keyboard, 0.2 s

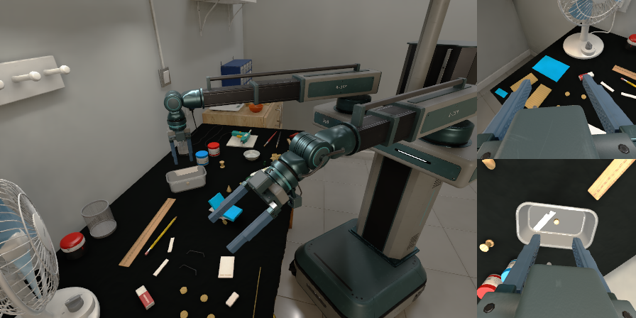R -241 483 866, 0 100 1, -93 0 -36, 49. L -45 364 360, -76 50 -41, -47 0 88, 80. Camera 610, -2 49 87, 100 4 0

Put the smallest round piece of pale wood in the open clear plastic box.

esc
